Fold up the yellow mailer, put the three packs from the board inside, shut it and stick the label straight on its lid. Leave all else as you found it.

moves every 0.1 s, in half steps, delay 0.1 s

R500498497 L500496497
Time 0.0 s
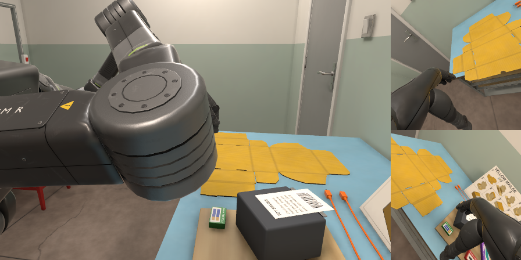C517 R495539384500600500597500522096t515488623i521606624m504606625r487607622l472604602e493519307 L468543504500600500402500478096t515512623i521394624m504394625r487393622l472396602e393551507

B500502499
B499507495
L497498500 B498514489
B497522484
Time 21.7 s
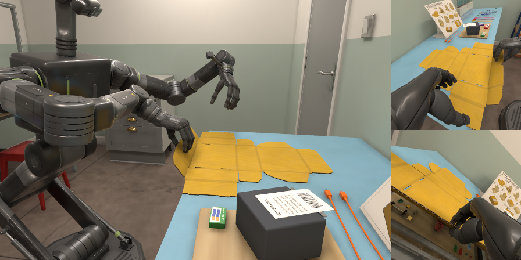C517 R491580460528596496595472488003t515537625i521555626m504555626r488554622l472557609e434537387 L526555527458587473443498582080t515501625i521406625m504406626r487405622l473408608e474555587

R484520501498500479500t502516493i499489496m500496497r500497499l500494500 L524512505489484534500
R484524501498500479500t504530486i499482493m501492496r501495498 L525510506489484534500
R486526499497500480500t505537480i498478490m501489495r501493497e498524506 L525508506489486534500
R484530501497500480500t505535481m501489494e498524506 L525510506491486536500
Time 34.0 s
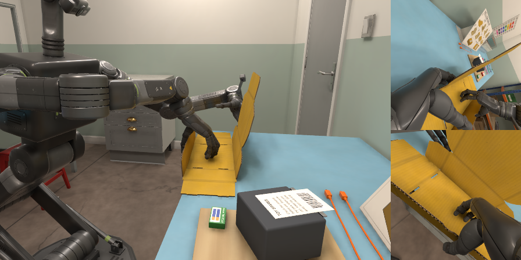C517 R501584463482598506598518505072t515504625i520584626m504600623r488582622l473584609e442525392 L534561504437505423427461557096t516513623i521396625m504394625r487394622l473399604e469566562

hold
Li500501501
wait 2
R498498499500500500500 L512506511504500485500t499498500i500505501r500501500l499501501
L526514522508498469500t499493501i500509501r500507500l500503502
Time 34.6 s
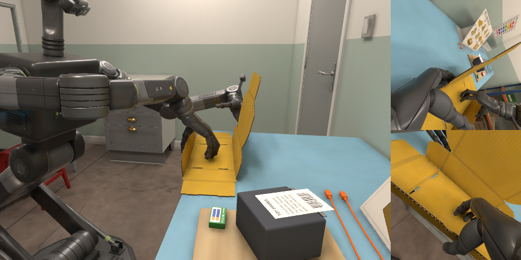C517 R501584463482598506598518505072t515504625i520584626m504600623r488582622l473584609e442525392 L534561503437505423427461557096t516513623i521394624m504394625r487394622l473399604e469566562

L534516528511498461500t500491501i500507501r500511499l500505502
Rt500494500i501510500m500503501r500513500l500509498 L531516528513498460500t500490501i500500501r500510499l500506503
Rt500491499i501512499m500507500r500515500l500511498 L531518528513498460500t500488500r500511500l500505502
Rt500491499m500508500 L532520527511498461500t500493501i500507500m500502500r500499500l499497499
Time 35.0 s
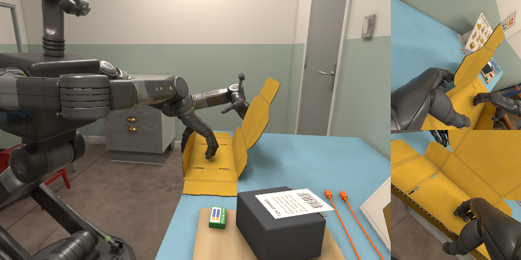C517 R502584463483598506598517505068t515504625i521584626m504590625r488583622l473585609e442525392 L539565508440521423420473554092t515504624i521402625m504394625r487403622l473405607e472562561

Rt500494500m500507500l500503499 L534522528511496461500t501482501i500517501m500507501r500498500l500497499
Rm499506500l500503499 L532520524511496461500t500497500i500498499m500502500r500503500l500506501
L520522510513498470500t500495499i500497499m500505500r500511500l500511502
Rt500502500 L506522492511500478500t499494499i500502499m500509499r500512500l500510501
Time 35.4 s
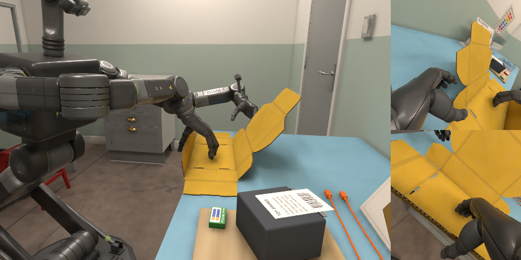C517 R501583463483598506598517505089t515492624i521596625m504597625r488597622l472596607e442525392 L548570514452545424414494551069t516488625i521409627m504398626r487407622l472407608e473559561

Rt500503500 L496524475512500487500t500491500i500510500m500511500r500512500l500510500
Rt500504500 L487522470512500491500t500491500i500511500m500512500r500512500l500513500
Rm500502500 L466512479509500494500t500492500i500510500m500512500r500512500l500512500
Rt499502500 L443504493t500492500i500510500m500512500r500505500l500506500
